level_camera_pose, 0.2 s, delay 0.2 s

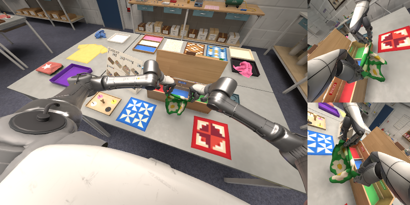R 242 529 398, 0 100 0, -41 0 91, 0, tips 17 41 136, 24 55 136, 7 54 137, -12 51 131. L 94 530 452, 0 100 0, -94 0 -33, 0, tips 17 -43 135, 27 -55 136, 7 -58 138, -11 -49 130. Base. Head 20 54. Camera 744, 0 82 58, 100 0 0
R561632350500600500459500591000t500500500i500500500m500500500r500500500 L523632363500600500406500467000t500500500i500500500m500500500r500500500 B500500500 E500500

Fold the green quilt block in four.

R558642344500600500458500591000t503524491i497488495m499492496 L521643357500600500406500467000t502479492i496513495m499511494r500501500
